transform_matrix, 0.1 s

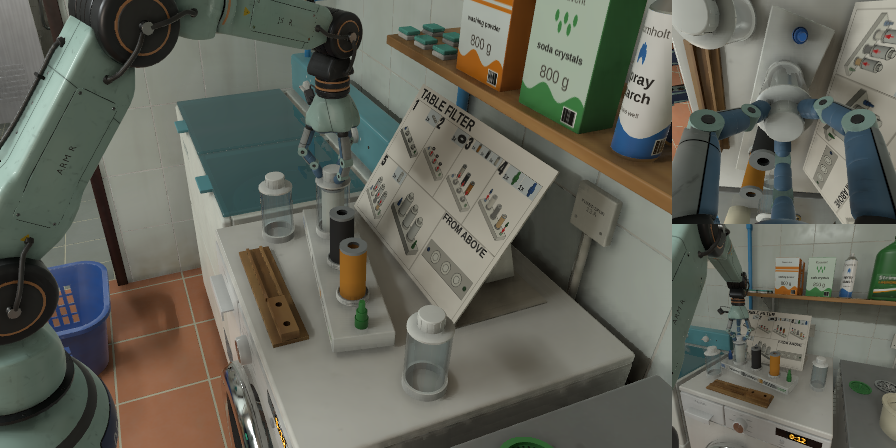R 493 196 169, 0 0 -100, 92 -38 0, 32, tips 0 -23 146, 21 11 146, -22 11 146. Base. Camera 169 -694 659, 29 79 -54, 94 -35 0
matrix: 0.384 0.923 -0.005 0.493 0.923 -0.384 -0.002 0.196 -0.004 -0.004 -1.000 0.169; gripper: 0.032; thumb: 0.000 -0.023 0.146; index: 0.021 0.011 0.146; middle: -0.022 0.011 0.146
base: 0.000 0.000 0.000

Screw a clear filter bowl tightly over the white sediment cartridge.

matrix: 0.781 0.625 -0.002 0.495 0.625 -0.781 -0.002 0.194 -0.003 0.001 -1.000 0.169; gripper: 0.017; thumb: 0.000 -0.009 0.140; index: 0.003 0.003 0.137; middle: -0.006 0.001 0.138
